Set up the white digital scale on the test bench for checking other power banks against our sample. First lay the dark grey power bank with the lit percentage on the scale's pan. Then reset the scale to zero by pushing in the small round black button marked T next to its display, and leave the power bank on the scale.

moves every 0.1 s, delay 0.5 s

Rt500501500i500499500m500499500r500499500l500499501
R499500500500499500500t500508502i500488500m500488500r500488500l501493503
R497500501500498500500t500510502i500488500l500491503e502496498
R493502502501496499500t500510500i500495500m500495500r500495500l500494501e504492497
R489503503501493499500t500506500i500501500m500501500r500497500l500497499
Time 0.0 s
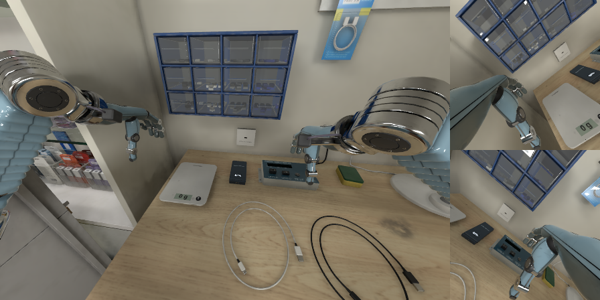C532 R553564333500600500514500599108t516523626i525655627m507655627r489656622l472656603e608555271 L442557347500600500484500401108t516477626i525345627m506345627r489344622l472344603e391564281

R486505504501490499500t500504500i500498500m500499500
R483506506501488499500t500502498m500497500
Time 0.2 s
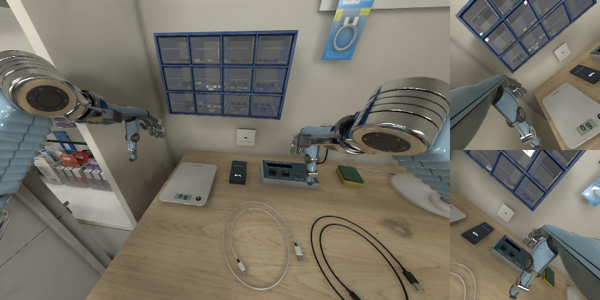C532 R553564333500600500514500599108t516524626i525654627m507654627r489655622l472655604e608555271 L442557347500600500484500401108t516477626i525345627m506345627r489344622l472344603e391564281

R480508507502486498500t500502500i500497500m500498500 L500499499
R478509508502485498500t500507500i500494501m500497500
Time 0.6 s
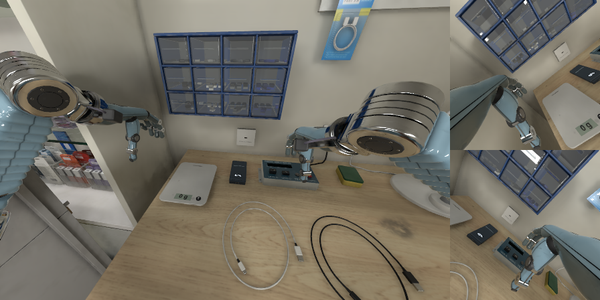C532 R549565334502600501506499600096t516533629i525646627m507646627r489644622l473646606e609554270 L442557347500600499484500401108t516477626i525345627m506345627r489344622l472344603e391564281

R478510510503483498500t500498499i500502500m500499500
R479511510503483498500t500498500i500503500m500501500
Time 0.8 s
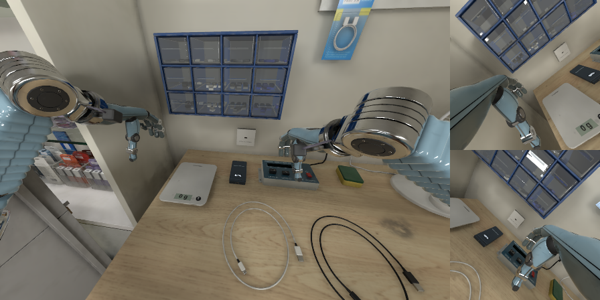C532 R545566336503600502496498600091t516535627i525643627m506643627r489643622l473645606e608555271 L442557347500600500484500401108t516477626i525345627m506345627r489344622l472344603e391564281

R481512511502482498500t500497499
R482512511502482498500m500501500
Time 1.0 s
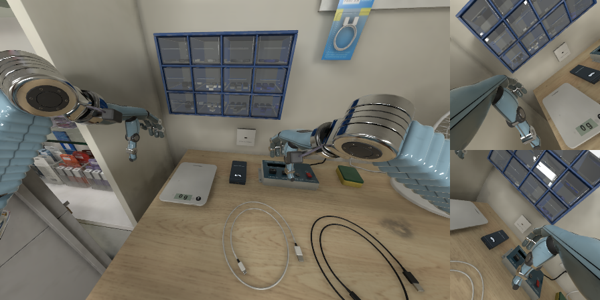C532 R540568338504600504484497599086t516538628i525640628m506642627r489643622l473645606e607557272 L442557347500600500484500401108t516477626i525345627m506345627r489344622l472344603e391564281

R483512512503483498500
R483512512503483498500
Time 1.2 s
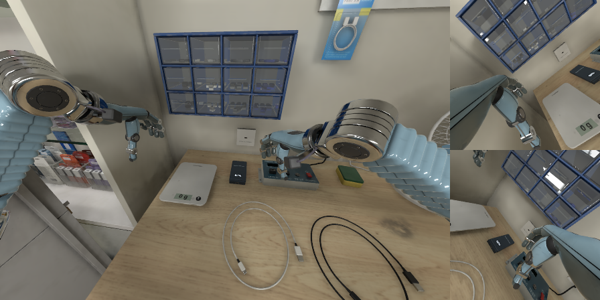C532 R535570340506600506471496596085t516538628i525639628m506642628r489643622l473645606e606559273 L442557347500600500484500401108t516477626i525345627m506345627r489344622l472344603e391564281

R485513512502483498500
R487513512502483498500
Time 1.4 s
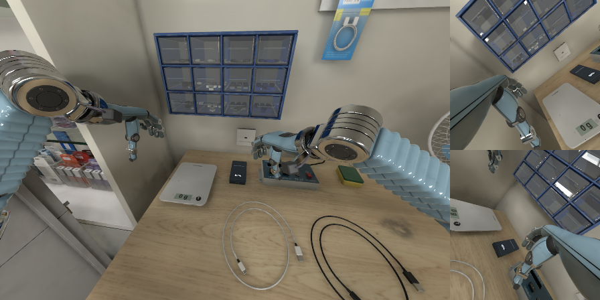C532 R530574343507599509456495589089t516536627i525642628m506642628r489643622l473645606e604562274 L442557347500600500484500401108t516477626i525345627m506345627r489344622l472344603e391564281

R487513512503482498500
R488513512503482498500
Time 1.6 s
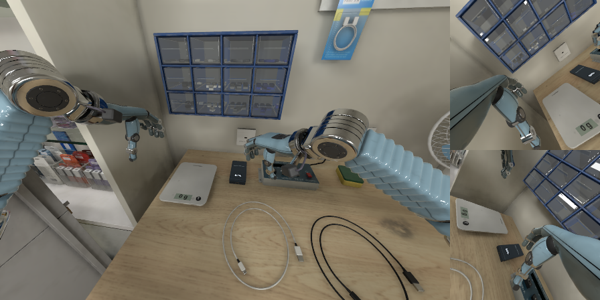C532 R527576345508599510447495585090t516536627i525642628m506642628r489643622l473645606e604562274 L442557347500600500484500401108t516477626i525345627m506345627r489344622l472344603e391564281

R490513513502483498500
R491514513502483498500
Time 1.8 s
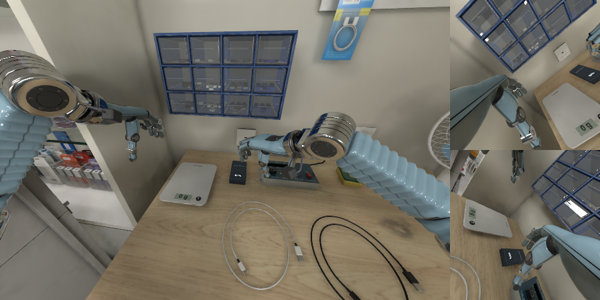C532 R523579348508599513436495577090t516536627i525642628m506642628r489643622l473645606e602564275 L442557347500600500484500401108t516477626i525345627m506345627r489344622l472344603e391564281

R491514513502483498500
R492514513502484498500
